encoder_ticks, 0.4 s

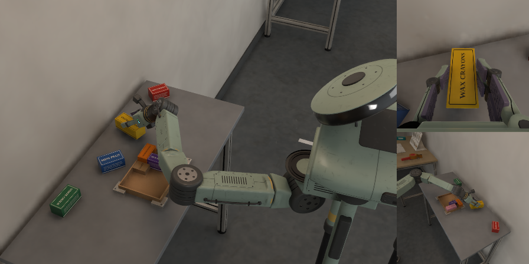R joints -28 98 92 93 123 54 -58, 915 -246 73, 72 -28 -64, -37 -93 0, 49. Torso joints 612. Camera 203 1093 1404, 23 -70 -68, -95 -31 0
1731,3166,3095,3111,3445,2668,1386,49,612

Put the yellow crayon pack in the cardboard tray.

1731,3174,3086,3110,3432,2673,1393,40,612
